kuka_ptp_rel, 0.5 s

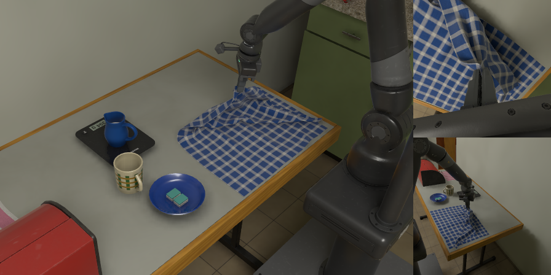R joints -2 14 9 123 -6 35 -33, 516 73 149, 14 0 -99, 74 -67 10, 3. Camera -289 1134 1077, 50 -57 -66, -72 -69 5

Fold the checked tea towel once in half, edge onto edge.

PTP_REL {A1 -9.18, A2 -9.56, A3 5.84, A4 14.56, A5 -9.10, A6 -8.87, A7 5.52}
GRIP(5.6)
